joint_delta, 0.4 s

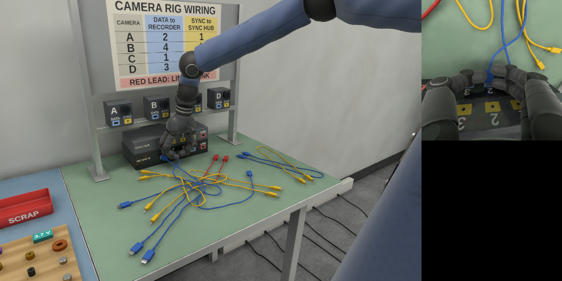R joints 100 18 -126 76 -48 15 61, 948 -69 834, 12 15 -98, -3 99 15, 7, tips 0 -21 160, 15 7 161, -15 12 163. Torso joints 705. Base. Camera 63 336 1296, 78 -50 -38, -53 -85 2

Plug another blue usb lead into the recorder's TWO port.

R498496500489499504498493t500507497i500496498m500489494 B500500500
